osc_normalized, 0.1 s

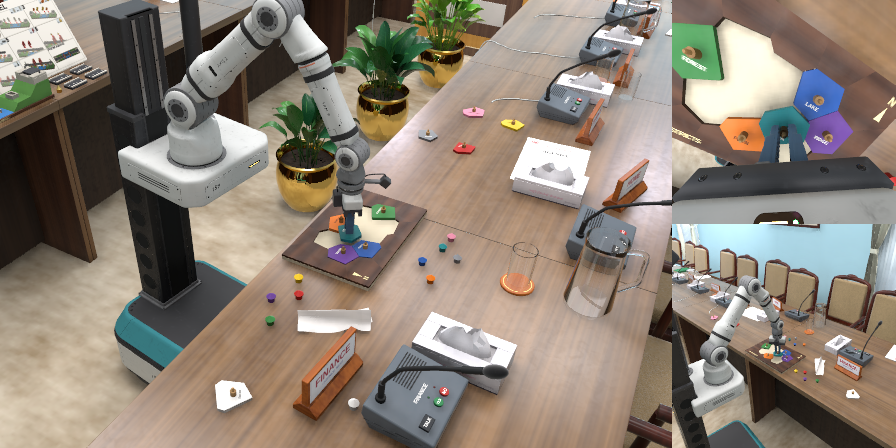R 535 78 53, 0 0 -100, 67 -74 0, 12. Base. Camera 1315 -1108 1105, -46 66 -59, 81 59 3

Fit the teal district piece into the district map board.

[0.002, 0.001, -0.005, -0.001, 0.004, -0.005, 1.00, 0.000, 0.000, 0.000]
